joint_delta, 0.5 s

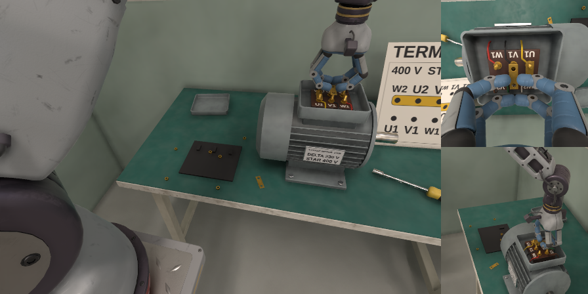R joints 32 40 89 0 51 -122, 790 -326 236, 0 0 -100, 0 100 0, 8, tips 18 -13 131, 18 11 131, -18 7 130, -18 -6 130. Torso joints 455. Base. Camera 225 -214 535, 70 23 -68, 25 -96 -7

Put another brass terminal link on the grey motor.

R501503502500496499492t500504498i500495498m500498499r500503499 B500500500
